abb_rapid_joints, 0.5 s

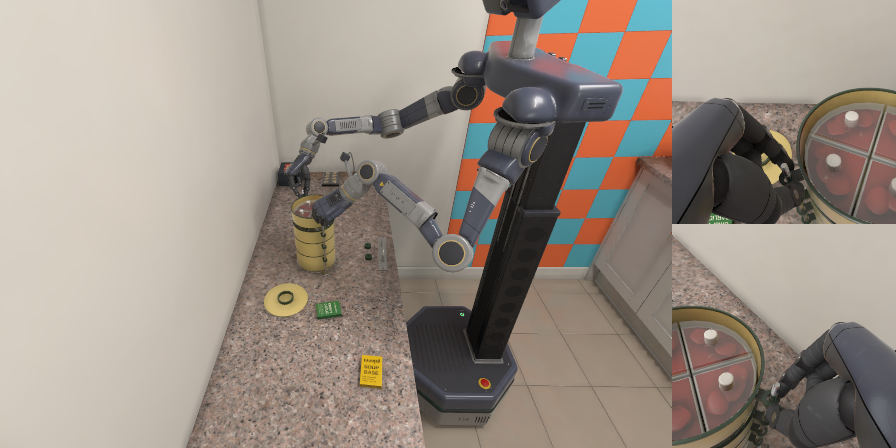R joints 21 63 -59 52 77 -60 -4, 645 -53 234, -20 36 -91, 88 48 -1, 0, tips 14 36 124, 16 58 126, 7 45 63, -10 42 56, -22 42 51. L joints 36 40 -68 100 12 -77 77, 565 104 236, 20 -37 -91, -88 -47 0, 3, tips 16 -34 124, 16 -59 125, 7 -45 63, -10 -42 56, -22 -41 51. Torso joints 710. Base. Camera 474 1012 872, 4 -81 -58, -100 -3 -3
T_ROB_R: MoveAbsJ [21.0,62.7,-59.3,52.3,77.2,-59.9,-4.4], vmax, fine, tool0;
T_ROB_R: g_MoveTo 0.0;
T_ROB_R: Set_thumb [14.2,36.2,123.8];
T_ROB_R: Set_index [15.8,57.7,125.6];
T_ROB_R: Set_middle [6.7,44.9,63.2];
T_ROB_R: Set_ring [-10.3,41.6,56.4];
T_ROB_R: Set_little [-21.7,41.5,51.1];
T_ROB_L: MoveAbsJ [36.4,40.2,-68.3,99.5,11.8,-77.2,77.2], vmax, fine, tool0;
T_ROB_L: g_MoveTo 2.6;
T_ROB_L: Set_thumb [15.9,-34.3,124.0];
T_ROB_L: Set_index [15.7,-59.0,125.4];
T_ROB_L: Set_middle [6.6,-44.9,62.9];
T_ROB_L: Set_ring [-10.3,-42.5,56.0];
T_ROB_L: Set_little [-21.9,-41.4,51.1];
Set_torso [709.6];
Set_base [0.0,0.0,0.0];

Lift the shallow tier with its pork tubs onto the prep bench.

T_ROB_R: MoveAbsJ [21.2,62.8,-59.2,52.9,77.2,-60.2,-3.9], vmax, fine, tool0;
T_ROB_R: g_MoveTo 0.6;
T_ROB_R: Set_thumb [18.1,51.2,117.8];
T_ROB_R: Set_index [18.6,41.3,118.8];
T_ROB_R: Set_middle [6.7,45.0,63.1];
T_ROB_R: Set_ring [-10.4,42.7,55.8];
T_ROB_R: Set_little [-21.2,41.4,51.3];
T_ROB_L: MoveAbsJ [36.5,40.3,-68.1,100.0,11.9,-77.7,77.0], vmax, fine, tool0;
T_ROB_L: g_MoveTo 0.0;
T_ROB_L: Set_thumb [17.4,-50.1,118.4];
T_ROB_L: Set_index [18.3,-44.0,119.6];
T_ROB_L: Set_middle [6.5,-45.0,63.3];
T_ROB_L: Set_ring [-10.6,-42.2,56.2];
T_ROB_L: Set_little [-21.2,-40.7,51.7];
Set_base [0.0,0.1,0.0];
